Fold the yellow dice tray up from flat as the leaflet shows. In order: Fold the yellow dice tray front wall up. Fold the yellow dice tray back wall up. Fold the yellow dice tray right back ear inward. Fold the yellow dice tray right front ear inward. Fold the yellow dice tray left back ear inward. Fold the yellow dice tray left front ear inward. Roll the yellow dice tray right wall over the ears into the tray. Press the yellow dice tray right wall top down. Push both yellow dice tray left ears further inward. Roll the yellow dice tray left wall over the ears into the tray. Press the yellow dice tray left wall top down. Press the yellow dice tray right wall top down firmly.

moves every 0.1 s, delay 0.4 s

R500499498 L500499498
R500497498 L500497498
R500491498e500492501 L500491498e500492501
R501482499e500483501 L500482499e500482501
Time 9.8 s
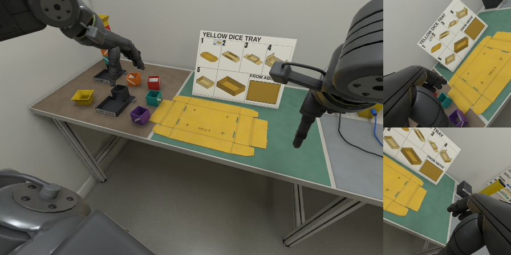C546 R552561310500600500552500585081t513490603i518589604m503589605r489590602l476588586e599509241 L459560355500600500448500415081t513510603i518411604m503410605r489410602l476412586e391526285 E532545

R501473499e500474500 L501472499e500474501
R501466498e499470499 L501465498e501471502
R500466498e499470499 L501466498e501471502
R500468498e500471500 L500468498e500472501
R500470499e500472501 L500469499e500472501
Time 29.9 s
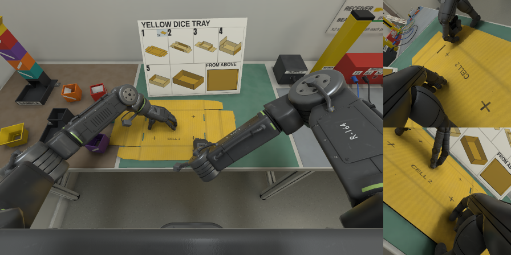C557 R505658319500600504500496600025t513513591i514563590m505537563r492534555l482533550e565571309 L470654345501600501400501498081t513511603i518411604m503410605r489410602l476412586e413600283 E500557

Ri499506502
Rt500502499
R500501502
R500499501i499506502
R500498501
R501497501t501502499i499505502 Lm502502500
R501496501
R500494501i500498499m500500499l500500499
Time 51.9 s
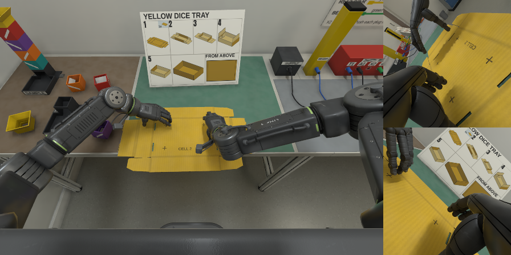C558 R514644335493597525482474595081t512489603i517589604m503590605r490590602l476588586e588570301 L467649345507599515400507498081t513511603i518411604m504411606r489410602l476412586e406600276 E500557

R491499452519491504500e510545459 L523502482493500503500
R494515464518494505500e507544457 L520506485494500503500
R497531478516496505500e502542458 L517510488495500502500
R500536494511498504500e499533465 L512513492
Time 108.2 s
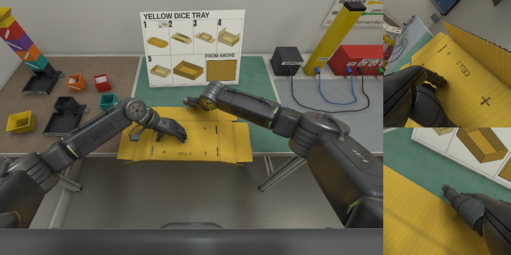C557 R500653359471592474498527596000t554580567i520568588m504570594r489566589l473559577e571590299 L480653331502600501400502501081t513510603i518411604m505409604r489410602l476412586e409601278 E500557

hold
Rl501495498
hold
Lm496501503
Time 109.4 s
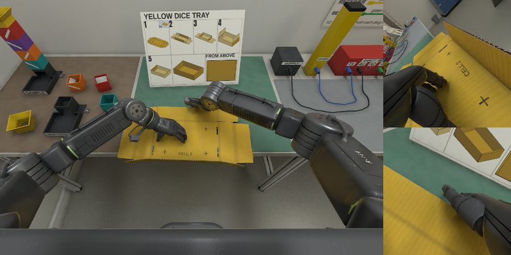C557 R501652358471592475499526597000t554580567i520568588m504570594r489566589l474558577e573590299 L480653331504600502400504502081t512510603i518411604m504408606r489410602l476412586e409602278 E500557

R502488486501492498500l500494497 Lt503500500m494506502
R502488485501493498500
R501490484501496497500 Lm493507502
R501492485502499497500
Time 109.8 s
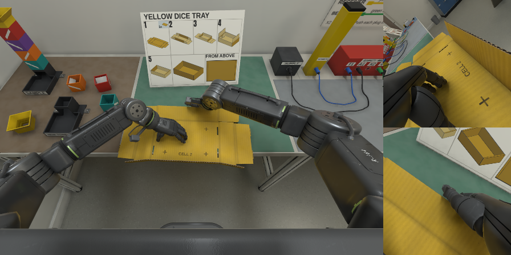C557 R502650356474593473493526596000t554580567i520568588m504570594r489566589l474559577e575589299 L480653331503600502400503502081t512510603i518411604m505408605r489410602l476412586e409602278 E500557

R501494488 Lm493508503
Ri500499500 Lt504500500
Rl500495498
R500498497i500499500 Lt502499500m496508502
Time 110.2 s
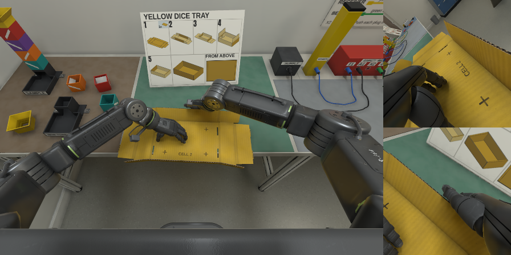C557 R503647351477593472486526596000t554580567i520568588m504570594r489566589l474558577e578587299 L480653331503600502400503503081t512510603i518411604m504408604r489410602l476412586e409602278 E500557

hold
Rl500497499 Lt501498500m497509502
Ri499499499 Lt501498501
R500499499 Lt501497501
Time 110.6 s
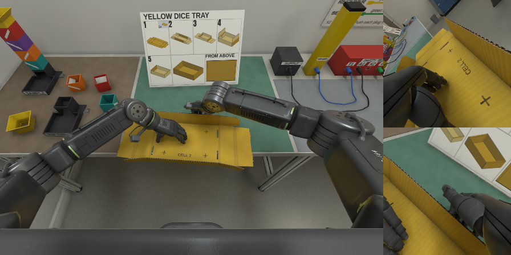C557 R503646349479594473487525596000t554580567i520568588m504570594r489566589l473556576e580587298 L480654331503600501400503502081t514511603i518411604m502409605r489410602l476412586e409602278 E500557

Rl500498499 Lt501496501m498509502
Ri500499500 Lt499496500m498510502
hold
Ri501499500l500499500 Lt498498500
Lm499511502
Lt498499500
Lt498499500
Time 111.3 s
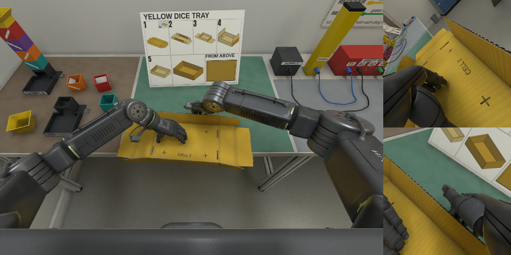C557 R503646349479594473487525596000t554580567i519567588m504570594r489566589l473556576e580587298 L480654331502600501400502502081t515508603i518411604m502409605r489410602l476412586e409602278 E500557

Rl501499500 Lm499511502
Lt498499500
Rl501500499 Lm500511502
Lt498499500
hold
Rl500499500 Lt498499500m500512502
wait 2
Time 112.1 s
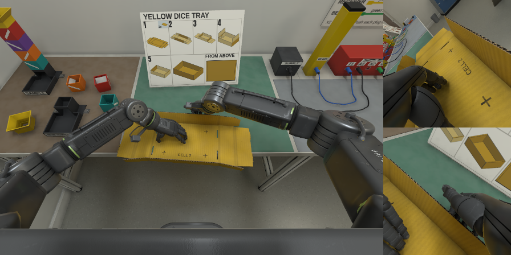C557 R503646349479594473487525596000t554580567i520568588m504570594r489566589l474557576e580587298 L480654331502600501400502501081t514507603i518411604m502409605r489410602l476412586e409602278 E500557

Ri500498500
Rl500499500
hold
Lm500512502
hold
Ri499497500
Lm500513502
Rl499499500
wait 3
Ri501497499
hold
Rl501500500
Lm500514502
Lt499499500
hold
R500499497500501500500i500497499l500499499
R501498495500504500500
R501498492500506499500
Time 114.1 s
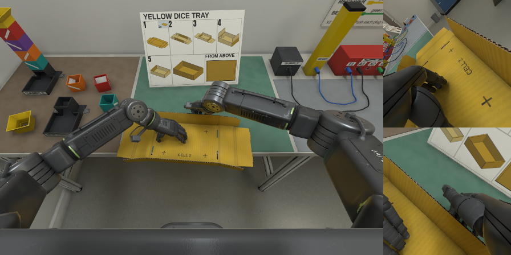C557 R503646349479594473487525596000t554580567i520568588m504570594r489566589l474558577e579587298 L480654331502600501400502501081t513507603i518411604m503410605r489410602l476412586e409602278 E500557

R498499489502505498500
R494500487503504497500 Lt500499500
R492502486504502497500
R491503486505502496500i500497499 Lm499514502
R493504486505502496500
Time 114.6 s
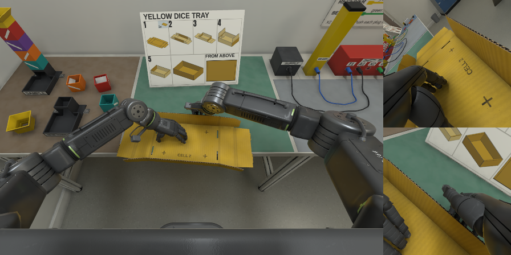C557 R503646348478594474491525596000t554580567i520568588m504570594r489566589l474558576e580587297 L480654331502600501400502501081t513507603i518411604m504410605r489410602l476412586e409602278 E500557

R494505486505502496500i500498499l500499500
R496505486505501496500
R497505487504501496500e498502500 Lm498512503
R497505488504500496500i500499500 Lm497511503
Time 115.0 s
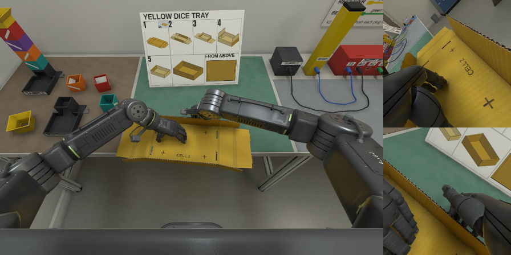C557 R501646345480595478494521597000t554580567i520567588m504570594r489566589l473558576e579589297 L480654331502600501400502501081t513507603i518411604m505412605r489410602l476412586e409602278 E500557

R497504490503500497500i500499501
Rr500498499 Lt500503501
R498502495 Lt500504501
Rm500498499r499497499 Lm497510502
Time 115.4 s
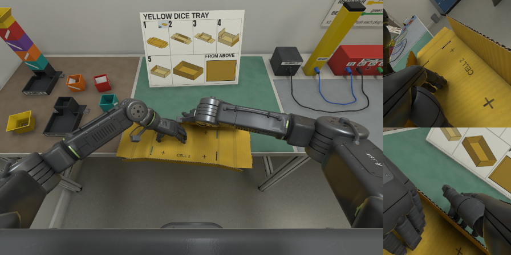C557 R500647342484597483497516599000t554580567i519567587m504571594r489567589l473558576e579590296 L480654331502600501400502501081t513507603i518411604m505412605r489410602l476412586e409602278 E500557

R499502497 Lt500502500
Rr500497500l500501500
hold
Rm500498500r500496500 Lt500501500m497509502
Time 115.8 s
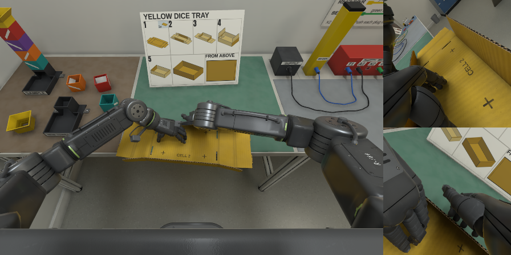C557 R500648340487598486497513599000t554580567i519567588m504572594r489567589l473557576e579590297 L480654331503600501400503502081t513509604i518411604m504412606r489410602l476412586e409602278 E500557

L498507499500499503500
R499502497i500500501m500498500 L498507499504499503500m496509502
R499503496i500501500 L498507498508499503500
R499504494 L498507498511499503500m496509502
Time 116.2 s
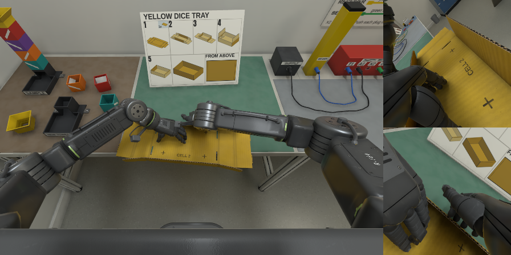C557 R500648340487598486497513599000t554580567i519567588m504571593r489567589l473558576e579590297 L480654331503600501400503502081t513510603i518411604m504412606r489410602l476412586e409602278 E500557

R499505493m500498500r501496499 L498507498511499503500
R499506493 L498507498511499503500m496508501
R499507493 L499506498510499503500
R499507494 L498506499t501500500
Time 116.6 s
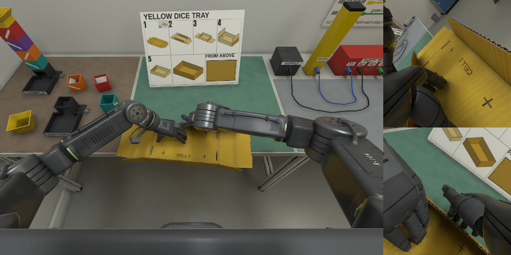C557 R500648339487598486497513599000t554580567i519567588m504571593r488566589l473558576e579590297 L480654331503600506400503502081t512511603i518411604m504411606r489410602l476412586e408602277 E500557

R500508493r500497500 Lm498507502
R500509493 Lm499506502
R500511492m500497501
R500512493r500497501
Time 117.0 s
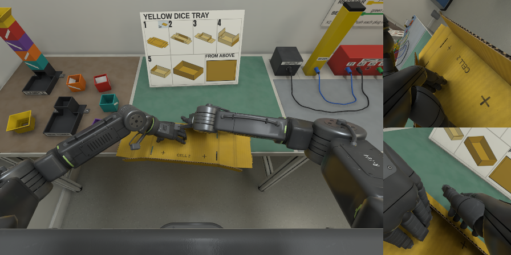C557 R500649338487598487497513599000t554580567i519567588m504571593r489565588l473558576e579591296 L480654330502598518400502502081t512511603i518411604m501412605r489410602l476412586e405602274 E500557

R500513493m500496502r500497502 Lm500506501
R500513493 Lm500505501
R500512493 Lm501505501
Rm500496503r500498503 Lt501500500
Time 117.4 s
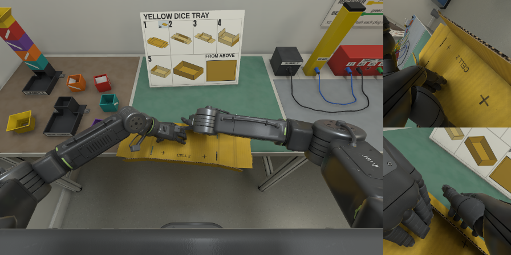C557 R500650338487598488497512599000t554580567i519567588m504572592r489566587l473558576e579592295 L480654330502598520400502502081t513511603i518410604m501412605r489410602l476412586e405602273 E500557

Li500501501m502505502
Rm500496504r500498504 Lt501499500
Li500502501m502505502
Rr499499504 Lm502504501
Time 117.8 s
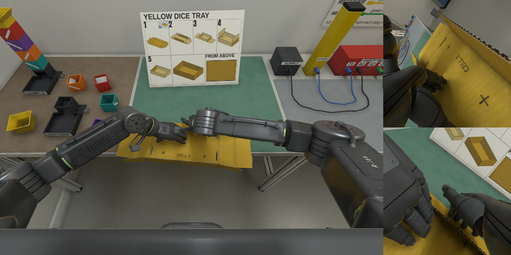C557 R500651338487599489497511599000t554580567i519567588m504572591r489565587l473558576e579592295 L480654331502598520400501502081t513510603i518410604m501411605r489410602l476412586e405603273 E500557

Rm500496504 Lt501499500
Lt501498500m502504501
Li499501500
Rm500496504r499500503 Lt501498500
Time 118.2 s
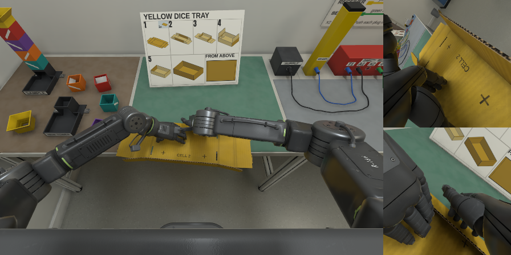C557 R500650338488599489497511599000t554580567i519567588m504571592r489565588l473558576e579592295 L480654331502598520400502502081t513510603i518411604m502411605r489410602l476412586e405602273 E500557

Lt501497501m503504502
Rr499501503 Lt501496501
Rm500496504
hold
Rr500502503 Lt500497500
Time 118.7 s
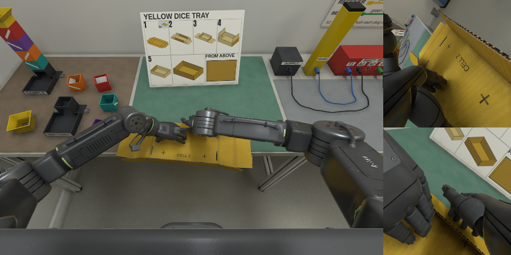C557 R500651338488599489497511599000t554580567i519567588m504571593r489565589l473558576e579592295 L480654331501598520400501501081t513510603i518411604m502410605r489410602l476412586e405602273 E500557

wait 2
Li501501500m503505501
hold
Rr499503503
Li500502501
Li500503501
Li500505501
Rr500502502 Li500506502
Li500506502
Rm500495504 Li500507502
Rr500501501 Li500508502
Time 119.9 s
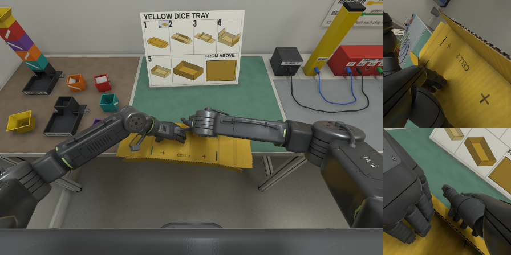C557 R500650338488599489497511599000t554580567i519567588m504571593r488566590l473558576e579592295 L480654331501598521400501501081t513508603i518412604m503410605r489410602l476412586e405602273 E500557

Lt500498501i500509502
hold
Li500510502
Rm499495504r500500501
Lt500498500i500511502
Rr501499500
Li500512502m502502500
Li500510502
Rr500499500
L499506499
Rr500498500 Lm501501500
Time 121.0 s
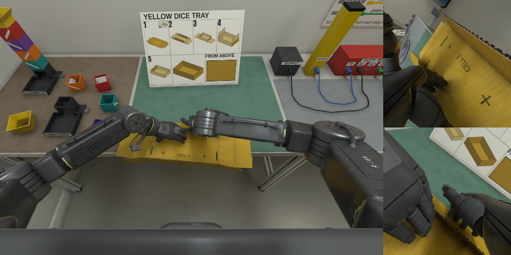C557 R500651338487599489497511599000t554580567i519567588m504571593r489567590l473558576e579592295 L480654331502598520400502501081t513508603i517414605m504412606r489410602l476412586e405602273 E500557

hold
Rm499496505r500498499 Lm501500500
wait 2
Lm500499500
Rr500499500
Lt501499500
Li501511502m500498500
R501509495
R501503497497501500500m500496506 L499506499497500502500m499498501
R502497501496502500500r500499501 L499506500495500502500
R502493506496502502500r500500501 L499506500493500502500i502511503
R502492511494502503500r500501500 L500506500491499502500
R503492515493500505500m499498502 L500506500490499502500t502499501m499498500
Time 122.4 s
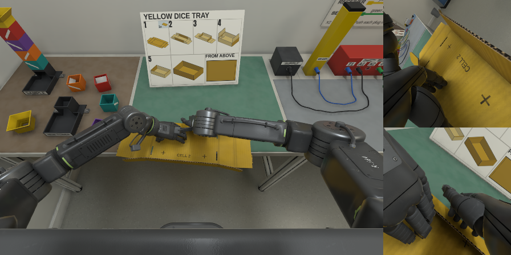C557 R500650338487599489497511599000t554580567i519567588m504571593r489565588l473558576e579592295 L480654331502598520400501501081t513508603i517414605m504411605r489410602l476412586e405602273 E500557

R504492519492499507500m499500501 L499506500490500503500
R505493521492498508500 L499505500490500503500
R505495522492498508500m500501499 L500505500491500503500i501507501
R504498523494497506500m500501498e498492506 Li500506501
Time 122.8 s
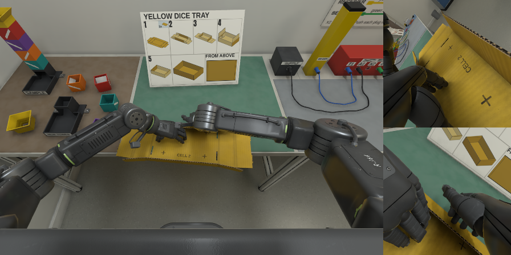C557 R500648339486598485498515599000t554580567i519567588m504568598r489565589l473558576e579591296 L480654331502599513400502501081t513507603i518416606m504411606r489410602l476412586e406602275 E500557

R503502522496499505500m501502498 L500504499i500504501m499499500
R502507521498504504500m501501496 Lt499503500i500503500
R501508517499507503500 L500504498499500502500m498499500
R500507511m500501498 Lt499503500i499502500
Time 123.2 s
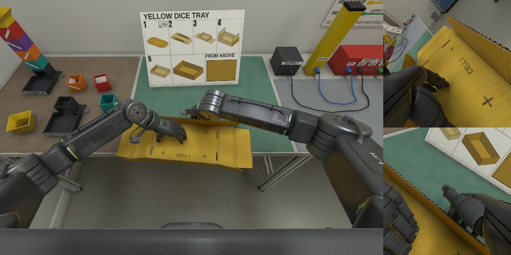C557 R501646345479595476495523597000t554580567i519567588m503569598r489566589l473558576e580589297 L480654331502600503400502501080t514507603i519419606m504410605r489410602l476412586e408602277 E500557

hold
hold
Lt500501500
L500504499
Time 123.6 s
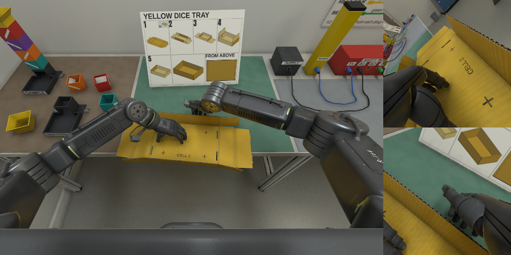C557 R502647352474593474497526597000t554580567i519567588m504570593r489566589l473558576e578588298 L480654331501600501400501501081t513509604i518419606m504410605r489410602l476412586e409602278 E500557

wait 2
Lm499500501
R501500500
Li499503500
hold
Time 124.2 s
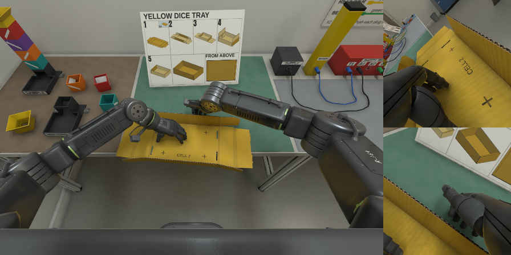C557 R502648353473593475498526597000t554580567i519567588m504571593r489566589l473558576e577589298 L480654331501600501400501501081t513511603i518418606m503410605r489410602l476412586e409602278 E500557

Lm499500501
Li499503501
hold
Li500503501m500501501
hold
R503497500502499499500
R506492501505498497500
R512486502510496495500 Li500502500
R518480503514494494500
R522476503516493493500 Li500501500
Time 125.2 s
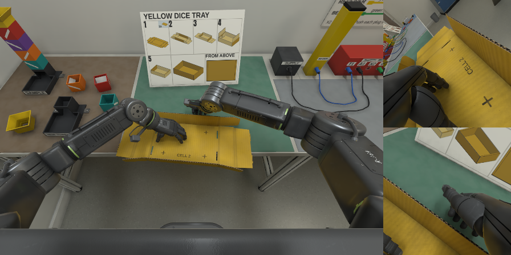C557 R502648353473593475498526597000t554580567i519567588m504571593r489566589l473558576e577589298 L480654331502600501400502501081t513511603i517420606m503410605r489410602l476412586e409602278 E500557

R524474503517493492500 Lm499501501
R525477505518493493500e526487493
R526481507519494495500
R528485509520494497500
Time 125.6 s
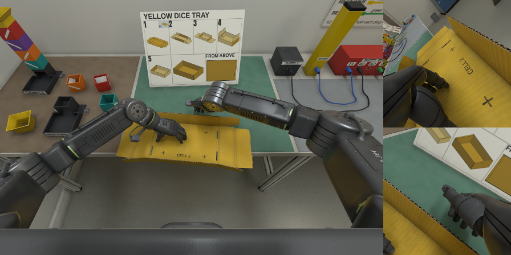C557 R505645354478596482496517598000t554580567i519567588m504571593r489566589l473558576e580587298 L480654331502600501400502501081t513511603i517420606m504410605r489410602l476412586e409602278 E500557

R529487510521495498500 Lm499502501
R530489510521495499500
R530490509521495500500
R530490510521496500500
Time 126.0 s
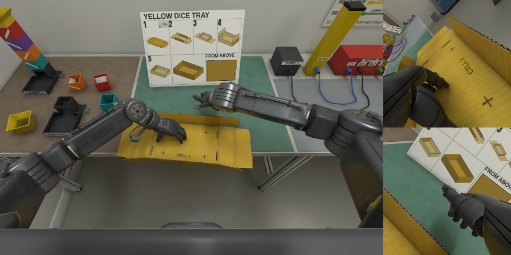C557 R513638356486599500489499599000t554580567i519567588m504571593r489566589l473558576e588583296 L480654331502600501400502501081t513511603i517420606m504410605r489410602l476412586e409602278 E500557

R530491510521496500500
R529491511521496499500
R528492511521495499500
R525493510518496499500
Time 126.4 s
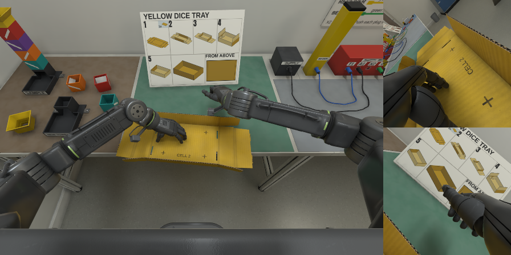C557 R522634360487597522483476596000t554580567i519567588m504571593r489566589l473558576e597583290 L480654331502600501400502501081t513511603i517420606m503410605r489410602l476412586e409602278 E500557

R521495509515497500500e510505485
R514497506510498500500
R508499503 Lm499502500
hold
